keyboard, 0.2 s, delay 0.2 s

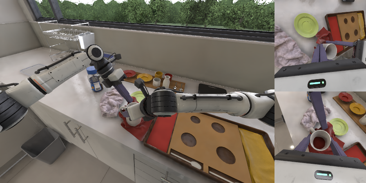R -19 396 343, -34 76 56, 87 3 49, 79. L -39 371 393, 50 86 -7, 71 -46 -54, 2. Base. Head -3 39. Camera 468, 0 63 78, 100 0 0

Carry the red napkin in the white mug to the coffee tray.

R> x10 L> r5 x2
